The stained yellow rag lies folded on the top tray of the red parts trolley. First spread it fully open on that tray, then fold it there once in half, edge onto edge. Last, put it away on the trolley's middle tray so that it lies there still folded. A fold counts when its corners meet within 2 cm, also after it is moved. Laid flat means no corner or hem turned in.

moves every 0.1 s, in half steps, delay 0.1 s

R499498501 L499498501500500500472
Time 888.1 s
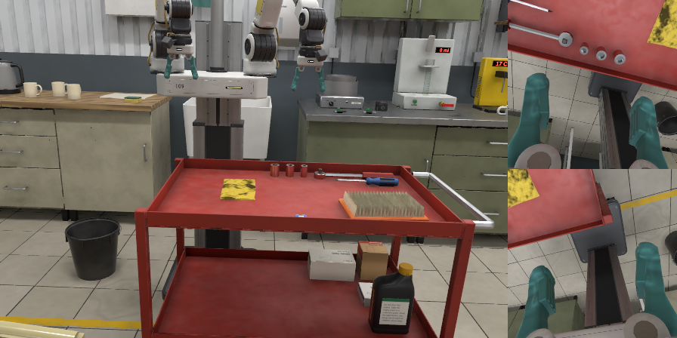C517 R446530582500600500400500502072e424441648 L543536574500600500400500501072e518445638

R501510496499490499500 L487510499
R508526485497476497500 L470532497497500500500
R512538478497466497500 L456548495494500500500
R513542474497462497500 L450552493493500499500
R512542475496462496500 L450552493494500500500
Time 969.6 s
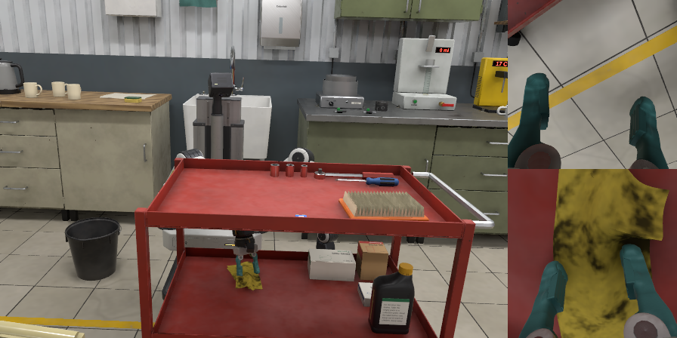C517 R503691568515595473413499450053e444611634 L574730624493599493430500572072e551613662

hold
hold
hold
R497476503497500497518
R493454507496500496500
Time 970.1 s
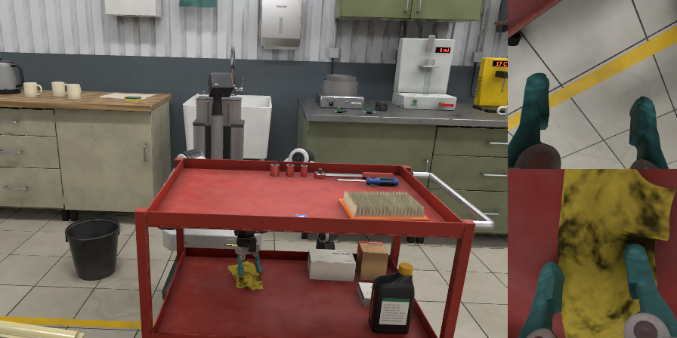C517 R504691569515595473413499450054e444611634 L574730624493599493430500572072e551613662

R489438512493500493500
R487438515491500492500
R491456510
R495480506
hold
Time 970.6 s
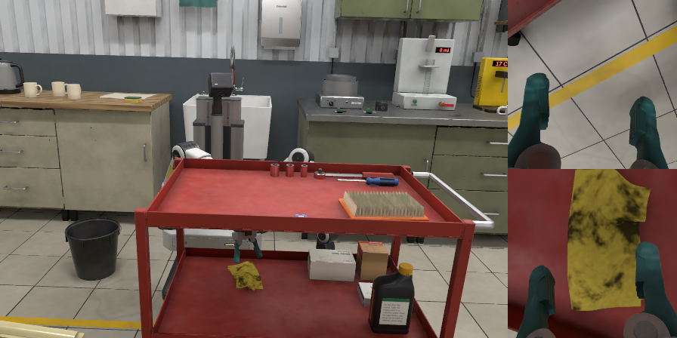C517 R502679571520593468413501450072e439606640 L574730624493599493430500572072e551613662

hold
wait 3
R502502477493514499482
R505504453487526496500
R507508442486534495500
R506512443486536495500
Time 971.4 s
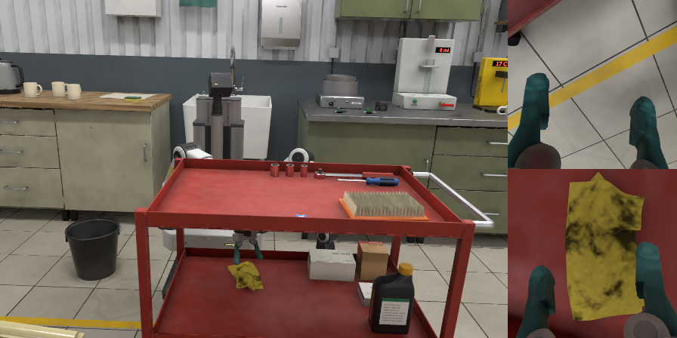C517 R502679567517591463410500457072e441607639 L574730624493599493430500572072e551613662

R504520447488536495500
R503526455491532498500
R502530462494526497500
R501532472496520499500
R499530477497514500500
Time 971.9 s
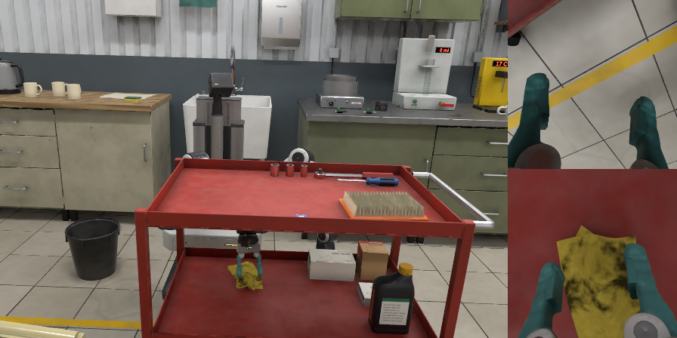C517 R504685554508588453401500484054e450614634 L574730624493599493430500572072e551613662

R499526483497510500500
R498516490499504499500
R500506497
hold
hold
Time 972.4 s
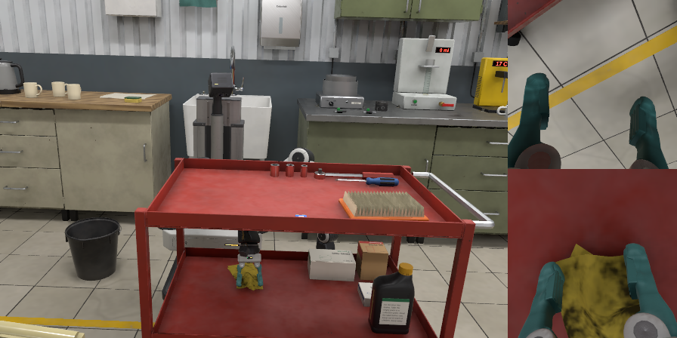C517 R504690551504587451400500491054e453618632 L574730624493599493430500572072e551613662

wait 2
R500500500
R500502497
R498502496
R500502494
R502502491501494501500
R504502490501488501503
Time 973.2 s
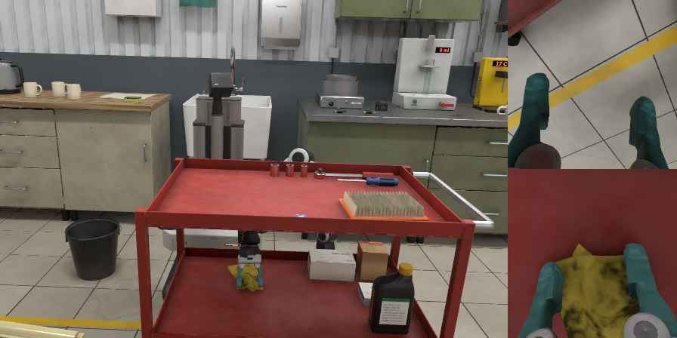C517 R504691550505587451400500491054e453619631 L574730624493599493430500572072e551613662

R504500487500484500500
R505498488500482500505
R508496488500482500500
R511496488500482500503
R509496487500482500500
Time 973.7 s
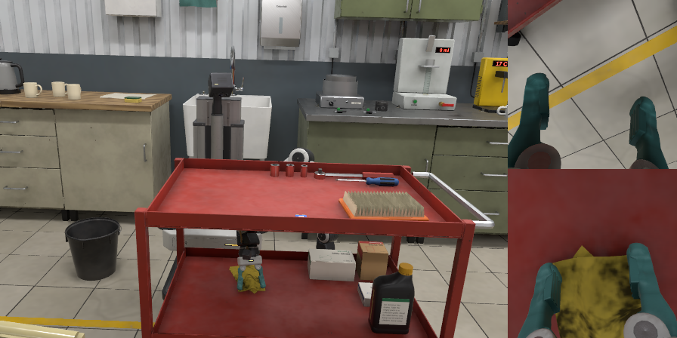C517 R506691547511588453402500478059e451620628 L574730624493599493430500572072e551613662

R511496488500482500500
R511496485499484499500
R512500487499484499500
R507500490500490500503
hold
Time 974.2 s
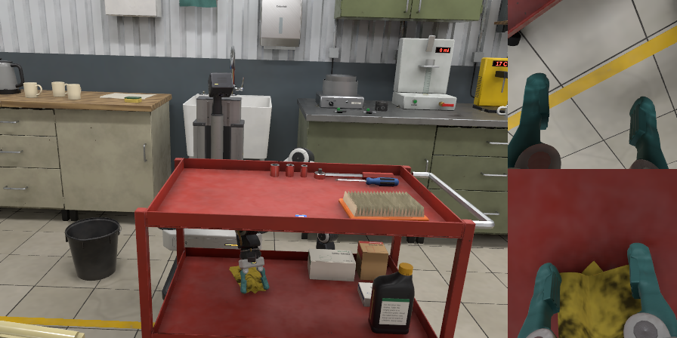C517 R508691543517588455407500464059e450623624 L574730624493599493430500572072e551613662

hold
R499498501
hold
R499488504
R496470507499502499500
R495456517499504499500
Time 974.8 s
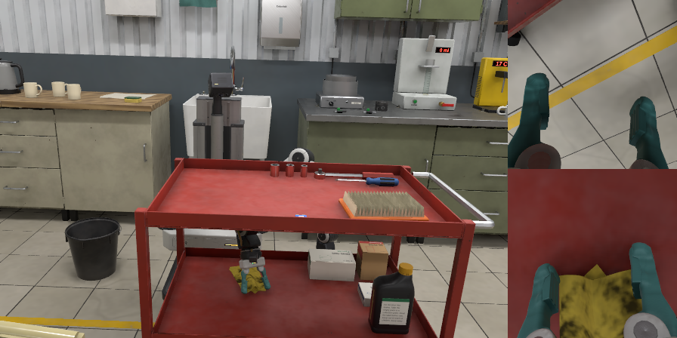C517 R509689543518588455407500462062e450623624 L574730624493599493430500572072e551613662

R492456530500508500500
R491462540504510501500
R488470549506510503500
R491480540504508501500
R494490524
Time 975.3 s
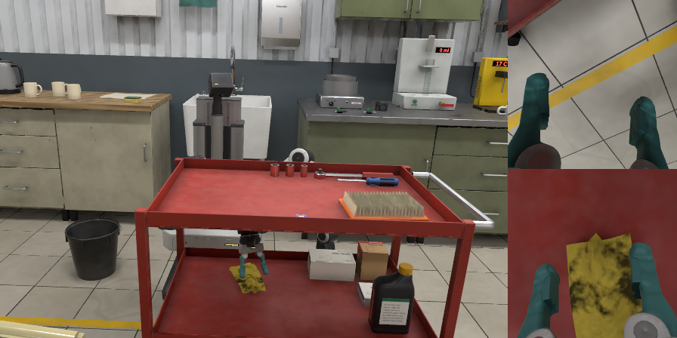C517 R507681551515588456405500469063e448616630 L574730624493599493430500572072e551613662

R498496509501502501500
R499498501
hold
R499500499500502500481
R498510493503504500500
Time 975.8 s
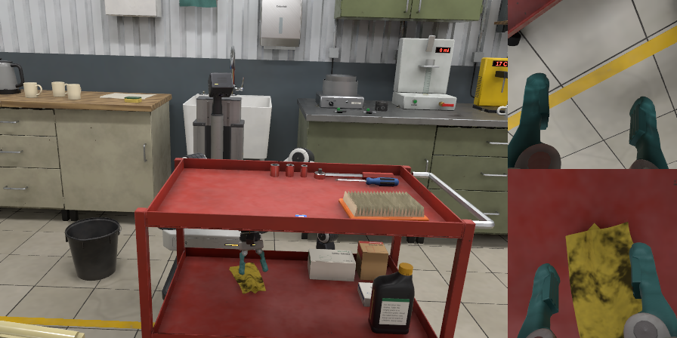C517 R507680553513589456405500470063e448614632 L574730624493599493430500572072e551613662

R498524487503508500500
R498532485503508500500
R496532486503506500500
R498530487504504501500
R499526489
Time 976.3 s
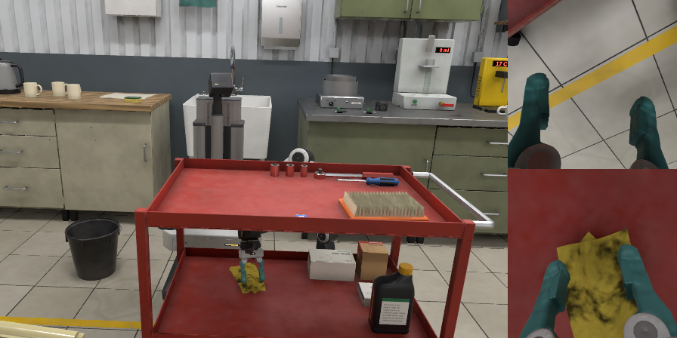C517 R506687550511590458403500475043e450618629 L574730624493599493430500572072e551613662

R501516493
hold
R499498501
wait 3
R500502500
R500506500500498500500
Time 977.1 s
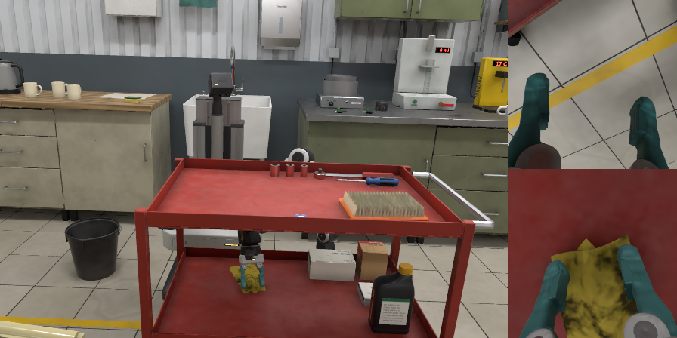C517 R506690549510591459403500476043e451621627 L574730624493599493430500572072e551613662

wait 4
R499500501
R499502501500500500506
hold
hold
hold
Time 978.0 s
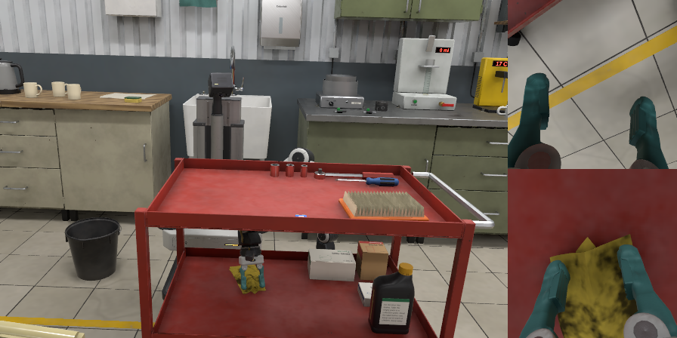C517 R506691548510591459403500475044e451621626 L574730624493599493430500572072e551613662

hold
hold
R499502501500500500506
hold
R499502501500500500506
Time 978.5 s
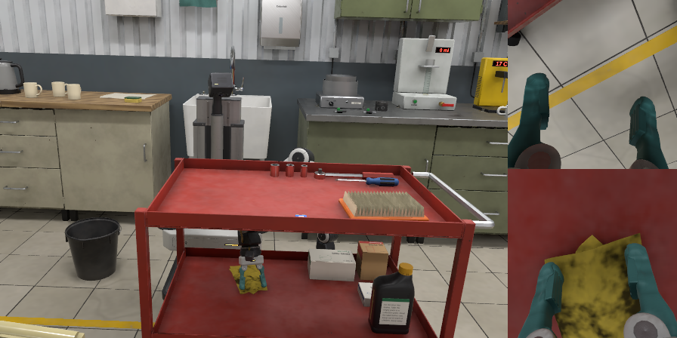C517 R506691549510591459403500475055e451621626 L574730624493599493430500572072e551613662

hold
R500502500500500500507
hold
hold
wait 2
R500498503499500507500
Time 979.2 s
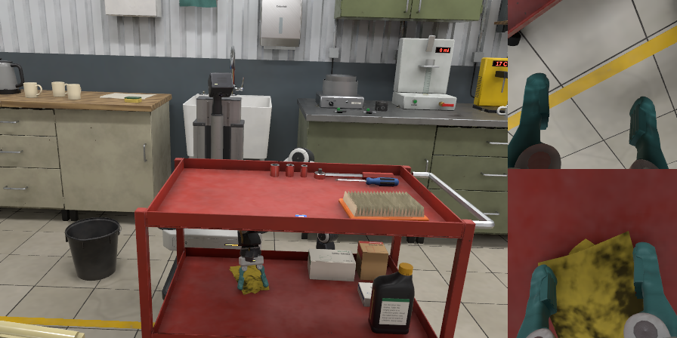C517 R507691548511591459403500475068e451622626 L574730624493599493430500572072e551613662

R501496501496500513500
R506496503496500513500
R510498501498500509500
R513500501
R513500501
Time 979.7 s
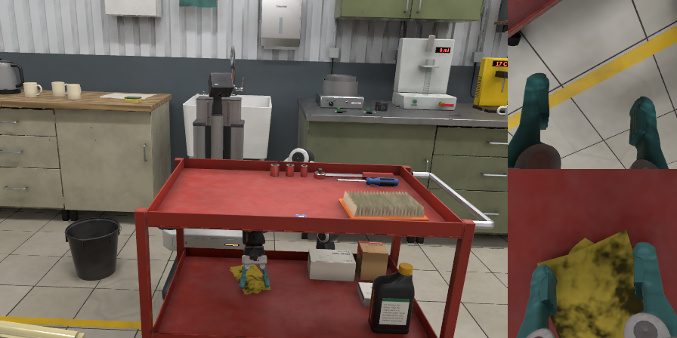C517 R508691549504590458403493475068e454623627 L574730624493599493430500572072e551613662

R509500502
hold
hold
hold
R493476507497492494504
R488454516495480488500
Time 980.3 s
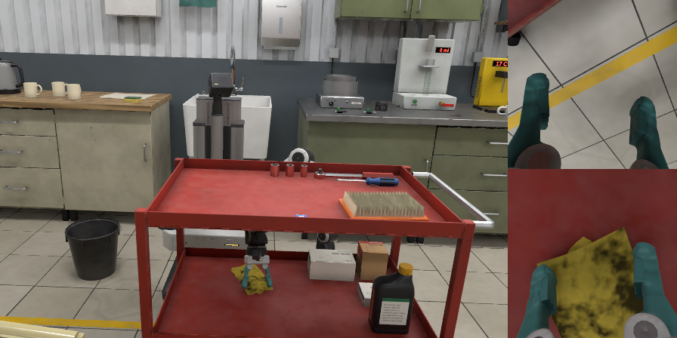C517 R510690549504590458403493475068e455625626 L574730624493599493430500572072e551613662

R480448525492470488500
R475464534491466495500
R472478537492464500500
R474482538492462503500
R472484537490460505500
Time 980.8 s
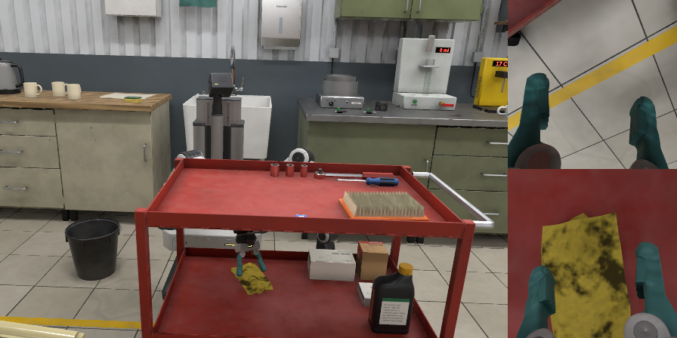C517 R504682556521587455413496450072e444612633 L574730624493599493430500572072e551613662

R471486535492462506500
R470490533492462506500
R470492533493462507500
R470494533493462507500
R472492531493464507500
